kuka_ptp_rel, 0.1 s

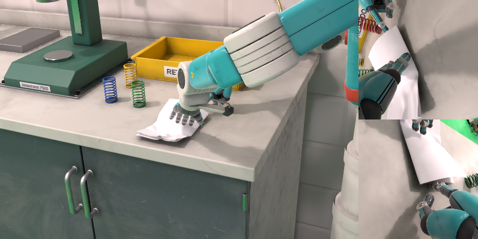R joints 34 18 -56 94 23 -70 26, 334 -6 856, -12 -7 -99, 86 49 -14, 0, tips 20 55 58, 17 92 68, 3 27 42, -7 24 39, -14 25 36. L joints 69 56 -99 96 69 -34 -25, 351 175 871, 15 27 -95, -40 90 19, 20, tips 36 -69 49, 18 -95 64, 3 -101 67, -11 -96 64, -26 -82 55. Torso joints 428. Camera 6 912 1324, 39 -80 -45, -91 -42 -4

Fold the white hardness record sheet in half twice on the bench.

L: PTP_REL {A1 -1.07, A2 -0.72, A3 -0.19, A4 -1.48, A5 -0.16, A6 1.20, A7 -0.46}
